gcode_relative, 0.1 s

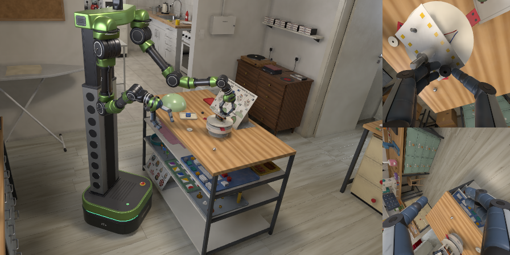R 505 -361 327, 62 -12 -78, -78 -1 -62, 72, tips 0 -45 145, 12 44 147, -12 44 147. L 742 237 187, -6 -1 -100, 98 20 -6, 22, tips 0 19 145, 12 -19 146, -12 -21 147. Base. Camera 1010 -1755 1093, -22 86 -47, 95 29 9

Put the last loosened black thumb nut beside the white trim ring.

T1 G91 G1 X0.0 Y0.0 Z0.0 A0.0 B0.0 C0.0 S72.7
T2 G91 G1 X0.0 Y0.0 Z0.0 A0.1 B-0.1 C-0.1 S24.8
T2 M100 (thumb) 0.0 -1.6 0.3
T2 M100 (index) 0.0 2.2 0.1
T2 M100 (middle) 0.0 2.4 0.0
